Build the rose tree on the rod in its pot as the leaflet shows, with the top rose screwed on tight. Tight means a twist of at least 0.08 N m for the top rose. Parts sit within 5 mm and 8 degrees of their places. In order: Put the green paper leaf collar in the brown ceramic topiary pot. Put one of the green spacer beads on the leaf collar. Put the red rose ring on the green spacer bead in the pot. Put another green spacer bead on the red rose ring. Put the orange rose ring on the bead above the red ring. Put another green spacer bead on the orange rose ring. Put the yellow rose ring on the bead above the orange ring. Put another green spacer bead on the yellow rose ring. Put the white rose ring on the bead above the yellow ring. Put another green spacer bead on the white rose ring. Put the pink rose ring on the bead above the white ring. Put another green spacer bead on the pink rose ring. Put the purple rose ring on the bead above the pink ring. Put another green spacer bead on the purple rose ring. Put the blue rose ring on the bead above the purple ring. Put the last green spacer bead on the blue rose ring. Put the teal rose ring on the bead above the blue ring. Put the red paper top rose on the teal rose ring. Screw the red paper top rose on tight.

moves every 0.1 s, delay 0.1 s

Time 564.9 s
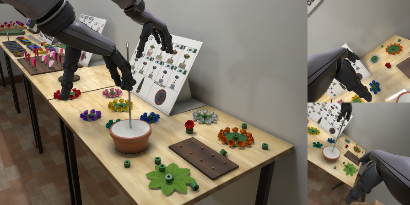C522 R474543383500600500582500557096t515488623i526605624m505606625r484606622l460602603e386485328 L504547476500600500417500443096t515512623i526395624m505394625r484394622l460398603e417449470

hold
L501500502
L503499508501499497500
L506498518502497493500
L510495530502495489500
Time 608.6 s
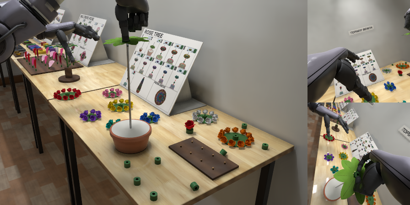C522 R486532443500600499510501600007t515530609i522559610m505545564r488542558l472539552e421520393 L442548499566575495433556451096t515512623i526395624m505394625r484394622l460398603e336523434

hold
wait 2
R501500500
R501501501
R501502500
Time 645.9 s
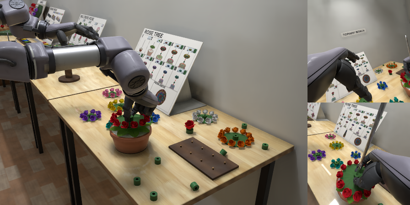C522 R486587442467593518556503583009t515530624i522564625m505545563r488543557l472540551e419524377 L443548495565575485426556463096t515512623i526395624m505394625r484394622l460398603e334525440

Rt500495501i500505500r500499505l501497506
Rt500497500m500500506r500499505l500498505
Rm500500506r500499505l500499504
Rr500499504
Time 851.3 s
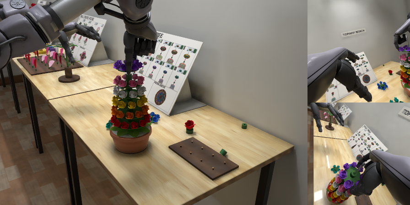C522 R489548443488599503521500598040t514507624i524581626m505544563r488543556l472540551e423522385 L443548495565575485426556463096t515512623i526395624m505394625r484394622l460398603e335524440

Rt500499500
Rt500499500i500501500
Rt500498500i500501500
Rt500495500i500505500m500500501
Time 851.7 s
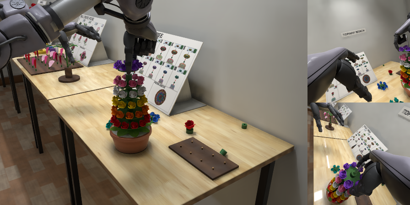C522 R489548443488599503521500598043t514506624i524582626m505544563r488543556l472540551e423522385 L443548495565575485426556463096t515512623i526395624m505394625r484394622l460398603e335524440

Rt500490500i501512500m500499505r500498505l500499504
Rt501492500i501512500m500500506r500497506l501497505
Rt501496500i501506500m500500506r500498508l501498506
Rt501501500i500500499m500500506l500499505
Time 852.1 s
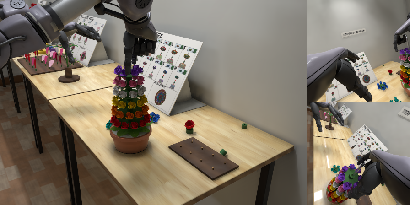C522 R489548443488599503521500598057t515497624i525594626m505544569r489540562l473538556e423522385 L443548495565575485426556463096t515512623i526395624m505394625r484394622l460398603e335524440

Rt500503500i500498500m500499505r500500504
Rt500503500
Rm500500502l500500501
hold
R500494500t500502500i500497500
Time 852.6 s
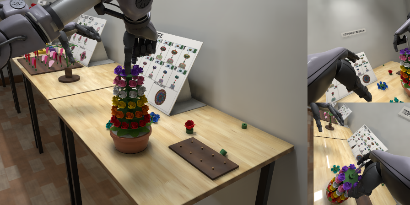C522 R489548443488599503521500598053t515500625i525592626m505543574r489540566l473538559e423522385 L443548495565575485426556463096t515512623i526395624m505394625r484394622l460398603e335524440

R499483500t500506500i499494500
R505474501t500509500i499491500
R516471502t500511500i499490500
R523472502500502501500t500511500i499489500
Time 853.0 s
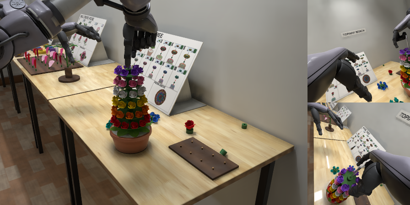C522 R492538444488599503521499598040t515509625i524583626m505543574r489540566l473538559e428521387 L443548495565575485426556463096t515512623i526395624m505394625r484394622l460398603e335524440

R523476501500504503500t500510500i499489500
R516482500500508505500t500509500i499489500
R508488500501512506500t500507500i500494500
R503492500501514507500t500508500i500495500
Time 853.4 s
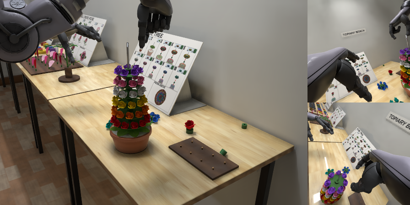C522 R499530444483598505530501595023t515519625i523571626m505543574r489540566l473538559e437517387 L443548495565575485426556462096t515512623i526395624m505394625r484394622l460398603e335524440

R501494499500515507500t500504499i499491498m500500499
R502493499500515507500t500499500i500498500m500500501
R501492500501514508500t500501500m500500501
R501492499501515508500t500506499i499496499m500500499
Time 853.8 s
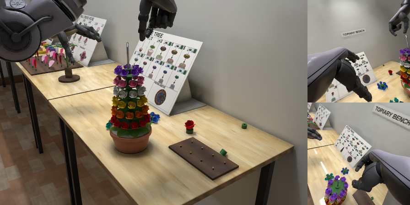C522 R499527444474596510551505586016t515523624i522565625m505543574r489540566l473538559e437517387 L443548495565575485426556463096t515512623i526395624m505394625r484394622l460398603e335524440

R501492499501515507500t501516496i499486495m500500497r500500497l500500498
R500494500500511505500t500501500i500501500m500500499r500500501l500500501
R500497500500505503500m500500501r500500501l500500501
Rl500500501
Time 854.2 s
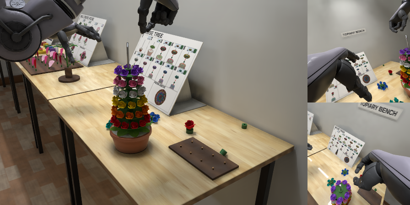C522 R499523444467593517565509575006t515531623i522561624m505543573r489540565l473538559e437517387 L443548495565575485426556463096t515512623i526395624m505394625r484394622l460398603e335525440

hold
hold
B503500500
B511498500
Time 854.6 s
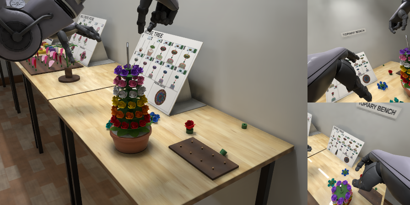C522 R499524444467593517565510575014t515526624i522567625m505543574r489540566l473538560e437517387 L444549496565575485426556462096t515512623i526395624m505394625r484394622l460398603e335524440

B522495500
B533493500
B543490500
B552488501
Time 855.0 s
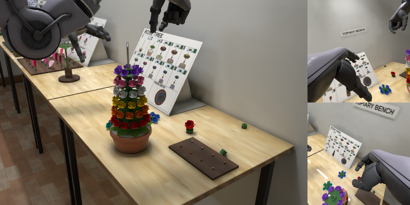C522 R514524450467593517565509575014t515526624i522567625m505543574r489540566l473538560e450517392 L459548502565575485426556462096t515512623i526395624m505394625r484394622l460398603e348524446

B558487501
B562486500
B562486500
B561487500
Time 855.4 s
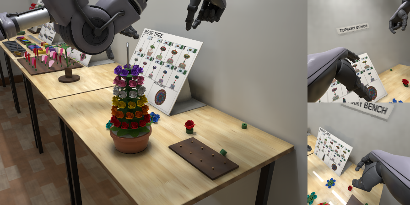C522 R538523460467593517565509575014t515526624i522567625m505544574r489540566l473538560e476517403 L482548511565575485427556462096t515512623i526395624m505394625r484394622l460398603e373524456

B558487501
B553488501
B546490500
B538492500
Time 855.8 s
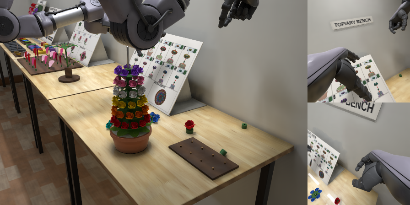C522 R563523470467593517565509576014t515526624i522567625m505544574r489540566l473538560e499517412 L507548521565575485427556462096t515512623i526395624m505394625r484394622l460398603e396525465

B527494500
B515496500
hold
hold
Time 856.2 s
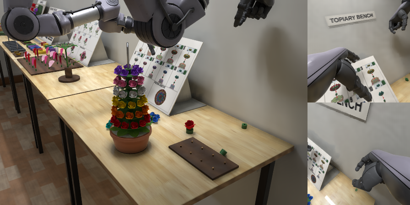C522 R568523472467593517565510576014t515526624i522567625m505544574r489540566l473538560e506517415 L512548523565575485426556462096t515512623i526395624m505394625r484394622l460398603e403525468

hold
hold
hold
hold
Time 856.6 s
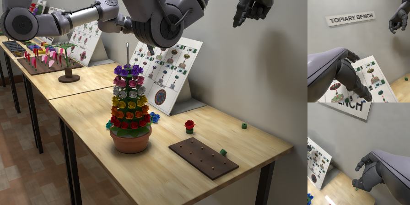C522 R567523472467593517565509576014t515526624i522567625m505544574r489540566l473538560e506517415 L512548523565575485426556462096t515512623i526395624m505394625r484394622l460398603e403524468

R502510494500507500500
R506520488500515500500
R506524485500517500500
R506523486501517500500
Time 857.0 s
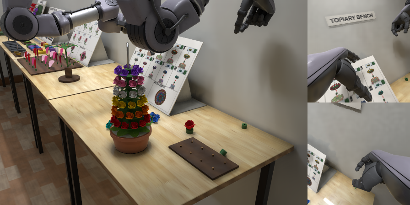C522 R570530468470593522577510563014t515526624i522567625m505544574r489540566l473538560e501520410 L512548523565575485426556462096t515512623i526395624m505394625r484394622l460398603e403525468

R507522487501517500500
R508524487500518500500
R507524487500517500500
R505524487500517500500
